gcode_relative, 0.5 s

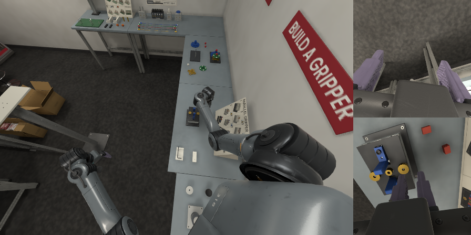R 353 -560 1023, 0 0 -100, -88 -48 0, 19. L 587 173 1117, 0 0 -100, 0 -100 0, 94. Base. Camera 200 -49 1851, 29 -35 -89, -77 -64 0

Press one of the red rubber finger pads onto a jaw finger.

T1 G91 G1 X-15.1 Y-63.1 Z-86.7 A0.0 B0.2 C4.0 S41.8
